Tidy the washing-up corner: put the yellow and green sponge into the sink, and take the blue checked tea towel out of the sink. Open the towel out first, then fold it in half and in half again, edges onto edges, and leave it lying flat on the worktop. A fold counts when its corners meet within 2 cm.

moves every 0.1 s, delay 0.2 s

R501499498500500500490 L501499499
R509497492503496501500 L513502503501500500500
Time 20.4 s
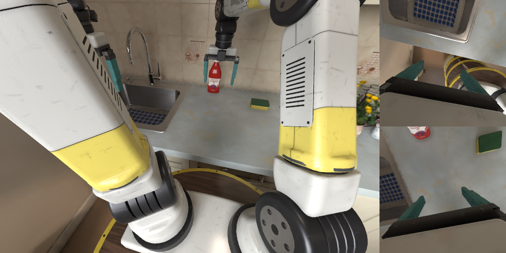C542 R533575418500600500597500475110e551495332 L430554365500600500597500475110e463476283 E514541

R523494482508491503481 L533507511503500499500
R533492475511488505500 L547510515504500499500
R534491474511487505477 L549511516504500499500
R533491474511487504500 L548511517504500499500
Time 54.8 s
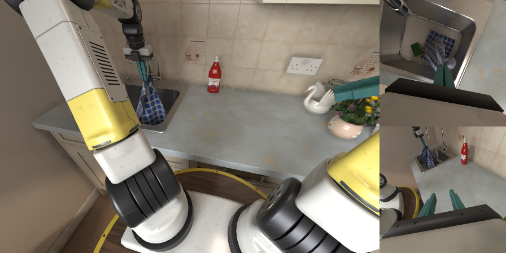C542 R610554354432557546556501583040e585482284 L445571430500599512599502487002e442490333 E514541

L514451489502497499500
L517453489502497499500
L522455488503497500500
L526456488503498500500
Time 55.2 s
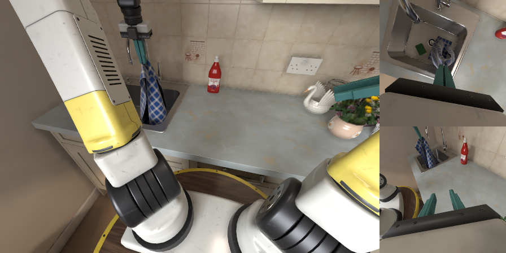C542 R610554354432557546556501583040e585482284 L450550425500599516600501491002e448485325 E514541

L529459488502498500500
L532462488502497500500
L536465489503497499500
L539466491503497499500
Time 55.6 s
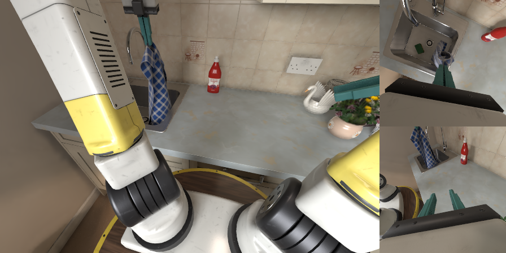C542 R610554354432557546556501583040e585482285 L462531421499598520600502495002e454482321 E514541

L541470493502497500500
L543475495502497500500e507503513
L546480498503498499500e508504516
L547483500503498499500e512505520
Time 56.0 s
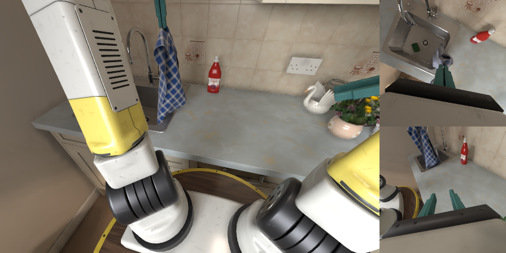C542 R610554354432557546556501583040e585482285 L480517417498597524600502499002e459481322 E514541

L549487502503497500500e516507524
L550491505503497500500
L551493506503498499500
L550495507503498499500
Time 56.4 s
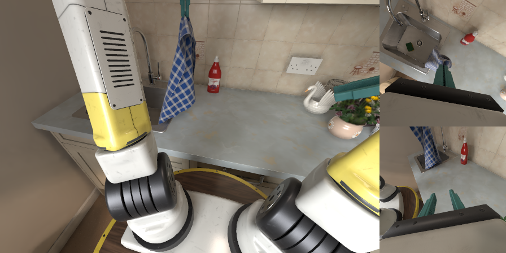C542 R610554354432557546556500583040e585482284 L501511418498596527600502504002e465484332 E514541

L549495506503497500500
L547495506503497500500
L540496505503498500500
L532497504503499500500
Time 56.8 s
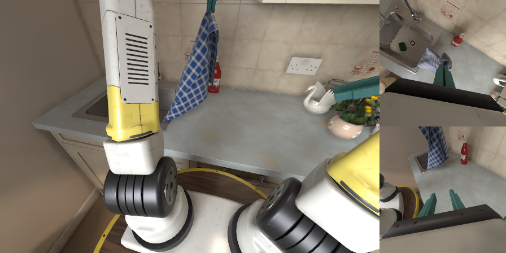C542 R610554354432557546556500583040e584482284 L524508421497595531600501508002e481489342 E514541

L523497503502499499500
L516498502
L508499501501499500500
hold
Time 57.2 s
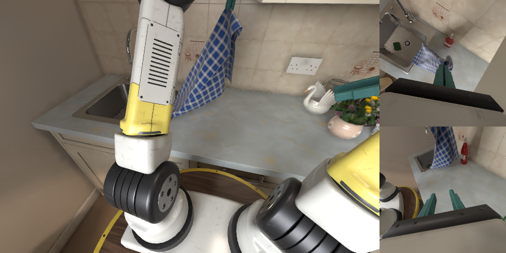C542 R610554354432557546556501583040e584482284 L537507423497594533600500510002e493494346 E514541

hold
hold
hold
hold
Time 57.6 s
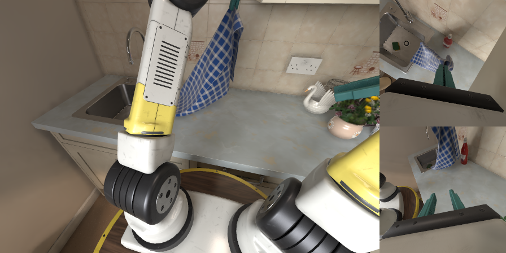C542 R610554354432557546556501583040e584482284 L539507424496594534599500510002e494494346 E514541

L497500498
L496500498
hold
hold
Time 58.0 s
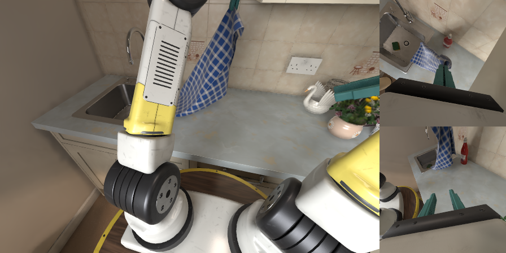C542 R610554354432557546556501583040e584482284 L538507423496594534599501511002e493494346 E514541

hold
hold
hold
E487490
